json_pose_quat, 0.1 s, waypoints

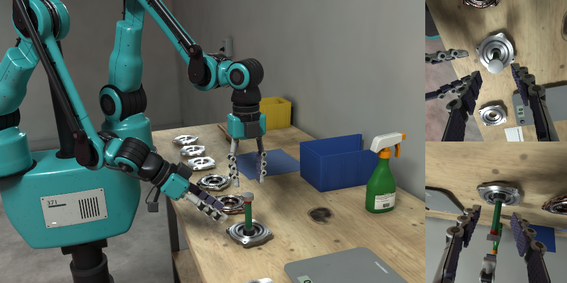R 371 367 95, 9 75 -66, -99 13 1, 52. L 373 447 173, 0 0 -100, 0 100 0, 52. Camera 1239 141 581, -92 23 -32, 26 96 -5
{"right": {"position": [0.371, 0.367, 0.095], "rotation": [0.307, -0.597, 0.688, 0.277], "gripper": 0.052}, "left": {"position": [0.373, 0.447, 0.173], "rotation": [0.002, 0.000, -1.000, 0.001], "gripper": 0.052}}

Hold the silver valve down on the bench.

{"right": {"position": [0.370, 0.375, 0.087], "rotation": [0.310, -0.606, 0.674, 0.285]}, "left": {"position": [0.374, 0.446, 0.171], "rotation": [0.000, 0.000, -1.000, 0.000], "gripper": 0.051}}
